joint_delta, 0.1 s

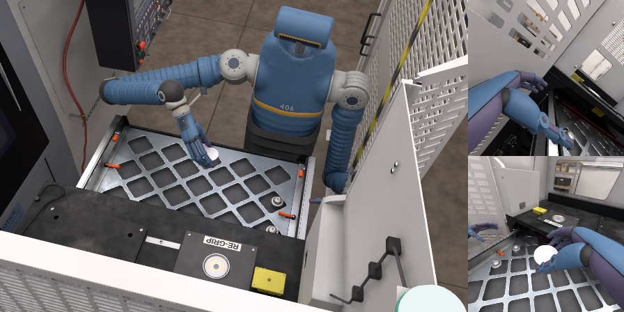R joints 54 68 -21 134 -85 72 -119, 485 -233 278, -10 61 -79, 98 22 4, 68, tips 7 32 147, 24 126 137, 7 103 142, -11 100 137. L joints 2 5 11 144 39 -62 68, 555 191 117, 50 -86 -10, -86 -50 -5, 116, tips 15 27 139, 23 -111 142, 6 -111 142, -11 -111 137. Torso joints 447. Camera 1445 -19 1460, -62 -8 -78, -22 97 7

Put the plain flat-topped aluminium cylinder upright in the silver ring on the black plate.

R574449453467418549582485t504534492i500500500m500484500r502483500 L500500500500501500500500
